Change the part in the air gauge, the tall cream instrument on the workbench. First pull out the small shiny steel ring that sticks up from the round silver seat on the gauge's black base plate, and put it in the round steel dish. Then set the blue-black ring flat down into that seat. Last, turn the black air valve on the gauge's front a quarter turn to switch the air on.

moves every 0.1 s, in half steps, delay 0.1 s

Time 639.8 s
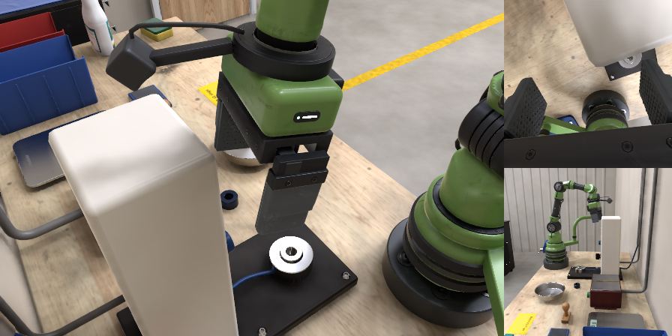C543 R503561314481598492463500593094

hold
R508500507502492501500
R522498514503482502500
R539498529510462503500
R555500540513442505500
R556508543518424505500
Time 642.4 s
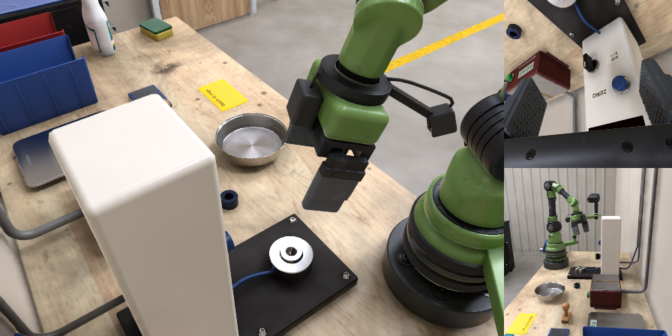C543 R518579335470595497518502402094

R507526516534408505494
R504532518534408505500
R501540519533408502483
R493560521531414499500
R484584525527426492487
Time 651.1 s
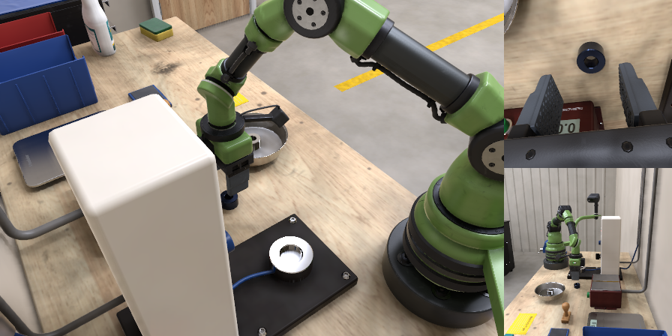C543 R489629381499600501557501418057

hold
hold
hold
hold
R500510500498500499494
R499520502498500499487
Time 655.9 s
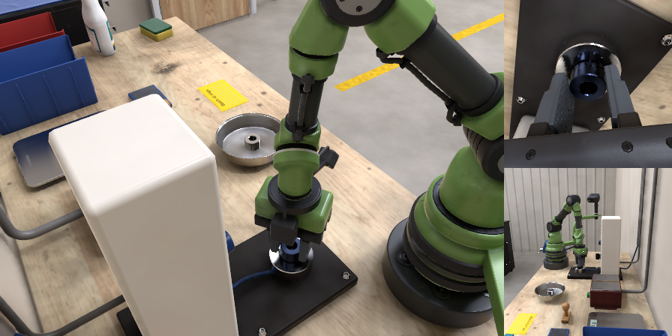C543 R515627344500600500592500461033

R500512500
R500512500
R500512500
R500512500
R500510500
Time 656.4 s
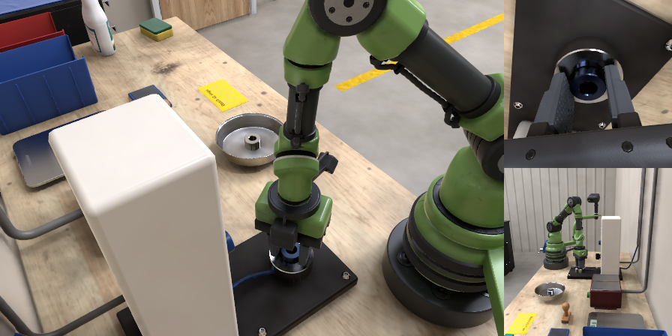C543 R515630344500600500592500461033

R500508500
hold
R500500500
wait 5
R500500500500500500514
R500500500500500500513
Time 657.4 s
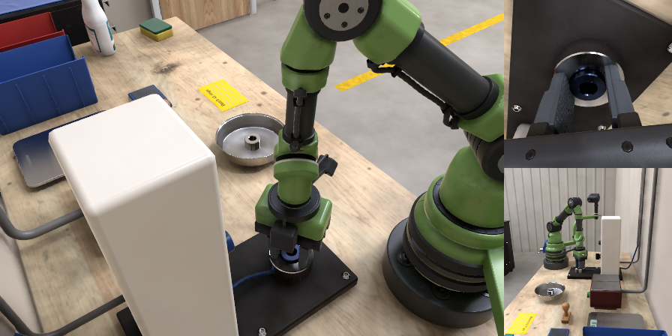C543 R515631344500600500592500461033

hold
hold
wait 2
R500484500
R499468502500498500500
R489458508501486510500
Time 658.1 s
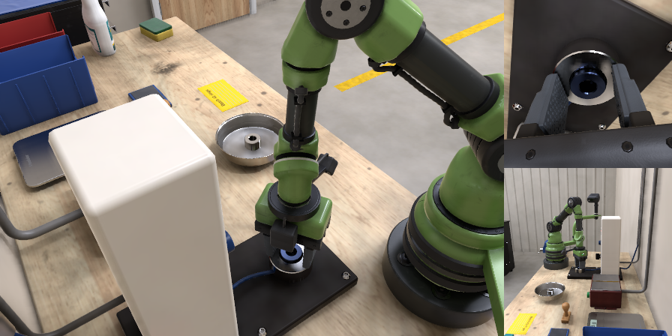C543 R515630344500600500592500461046

R476458514503472520500
R465470522506458531500
R458482525510450535500
R456488526512444539500
R456488526516442541500
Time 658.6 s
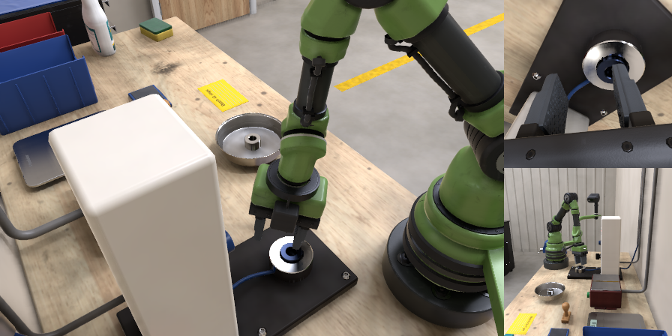C543 R509623347482598501597518485046

R456484521518442542500
R458480518520444541500
R459478516523444541500
R461478512525444542503
R463478509528444541500
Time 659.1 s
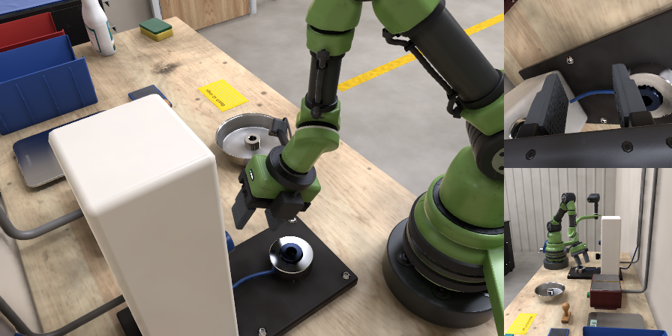C543 R500619352453588501584545530047

R463480504528446541495
R465480501528446541500
R467482498529446542500
R470484492529446542500
R472486489529448542500
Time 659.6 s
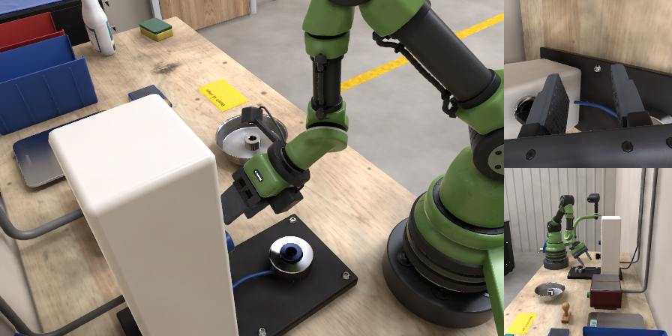C543 R493615352430571493549555568044

R475488484529448542500
R479490481530450544497
R483492477529450546507
R487494474526450547506
R493496471525452549500
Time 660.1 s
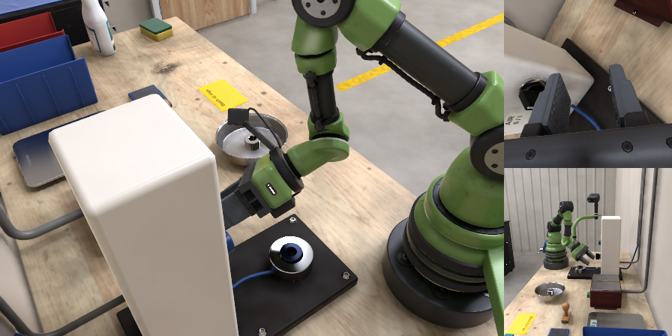C543 R488613349416549477502545589041

R502496469523454552500
R510494466522458554500
R519492467520460557500
R524490470518464558500
R529490468516468557500
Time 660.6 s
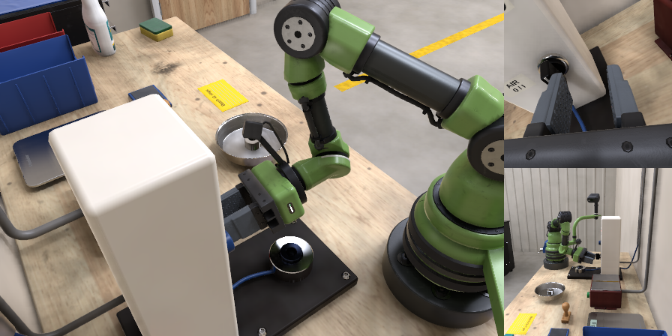C543 R489612343413521456460521589038

R527490476512476548497
R523492483509484537500
R514494492
R507496495503496511500
R503498499
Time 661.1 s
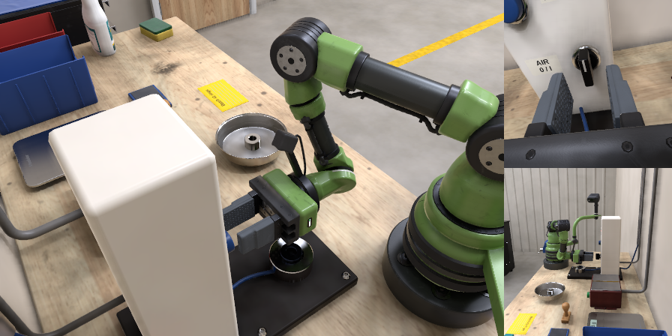C543 R494610338417501445445500583036

hold
hold
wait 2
R493500496498500499496
R485500489498500499491
R477500485
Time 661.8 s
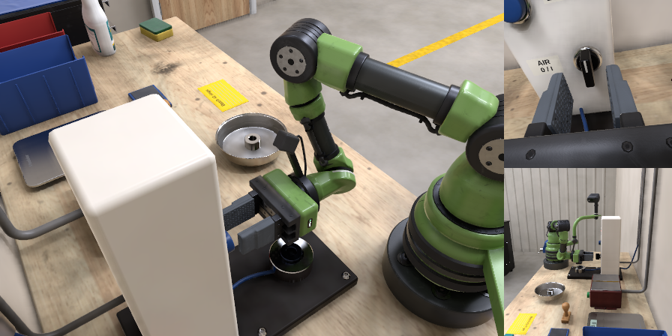C543 R493610338417500444444500583036

R472500480500500500488
R472500480
R478500483
R485500489
hold
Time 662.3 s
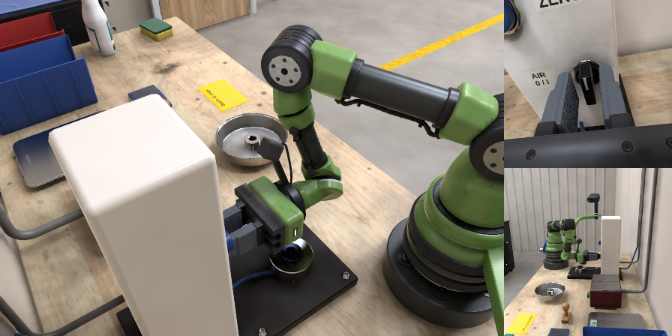C543 R488610334417500444444500583024

hold
R500500500500500500476
hold
hold
hold
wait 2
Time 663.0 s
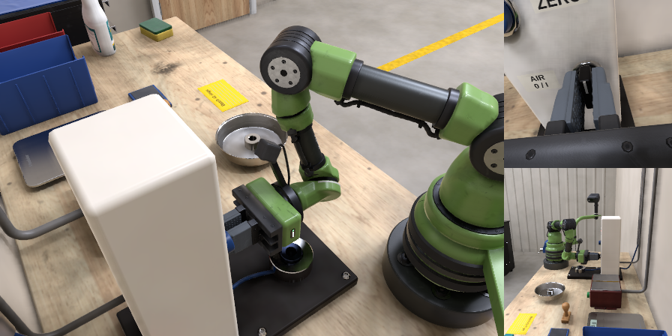C543 R487610334417500444444500583010

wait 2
R500500500485500489500
R500500500465500476500
R500500500438500459500
R500500500417500444500
R500500500402500433500
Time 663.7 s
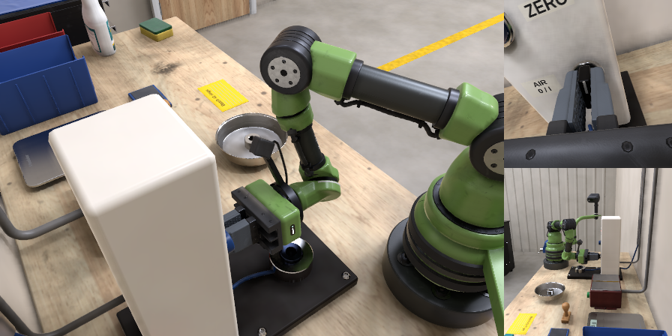C543 R487610334417500444445520581010

R500500500395500430500
R500500500393500429500
R500500500397500431500
R500500500411500438500
R500500500427500450500
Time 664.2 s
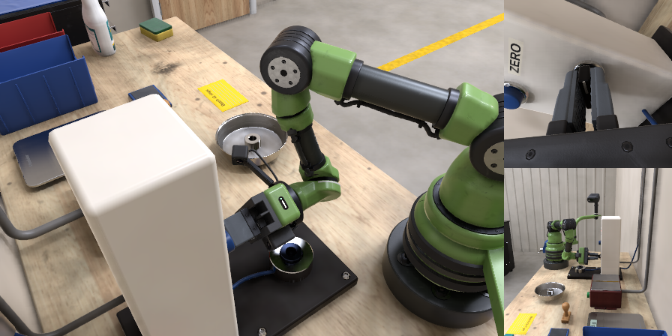C543 R488610334417500444474589538010

R500500500447500463500
R500500500465500476500
R500500500482500487500
hold
hold
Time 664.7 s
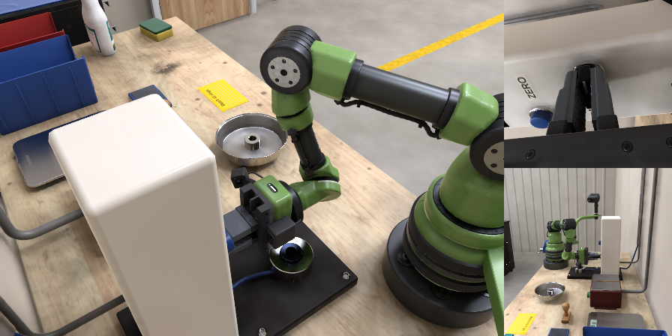C543 R488610334417500444499600501010

hold
hold
R500500500500500500522
hold
hold
hold
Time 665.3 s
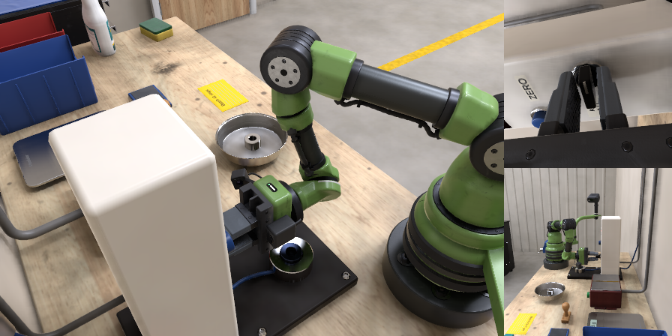C543 R488610334417500444500600500031

R506500506
R522500514
R540488527500500500511
R560466541500498500500
R569442548500498500516
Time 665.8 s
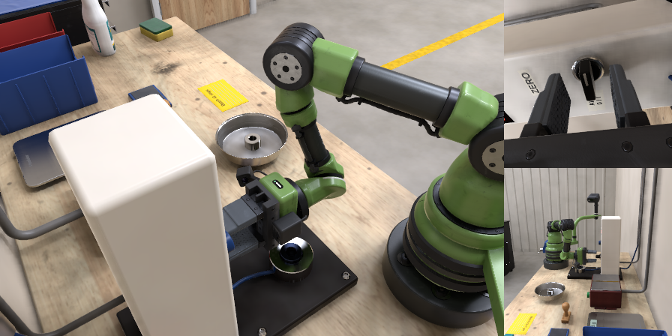C543 R491610336417500444500600500043

R572422547500496500500
R563420540500496500507
R550430530
R532452520499496502500
hold
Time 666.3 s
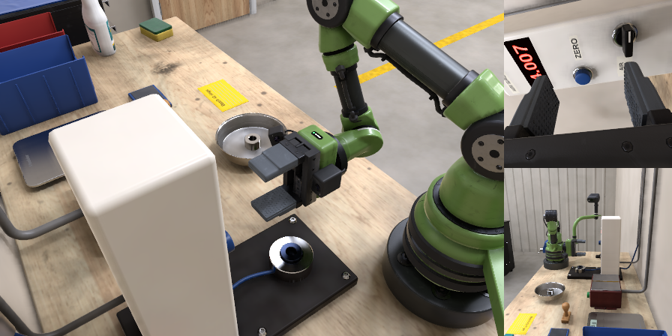C543 R504596345418501443500600500066

R507490504
R502498501500500500500
hold
R500500500
hold
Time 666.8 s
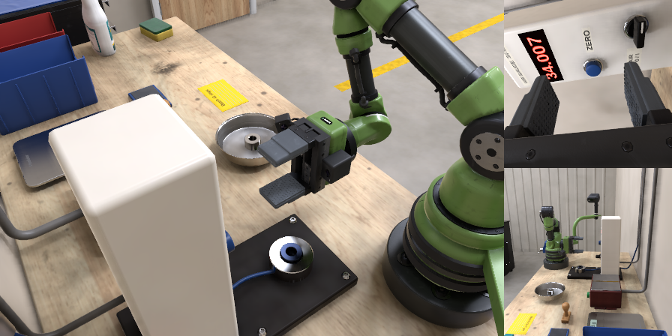C543 R506593346419500442500600500066

hold
hold
hold
hold
hold
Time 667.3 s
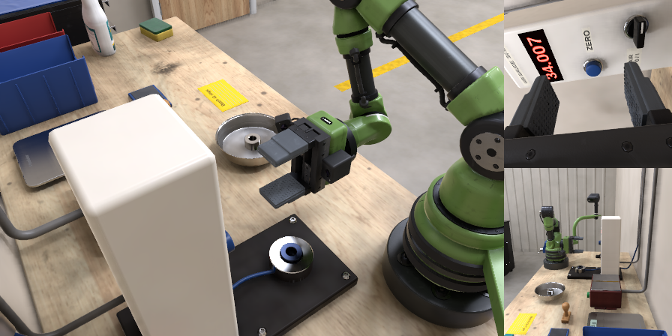C543 R506593346419500442500600500066

done
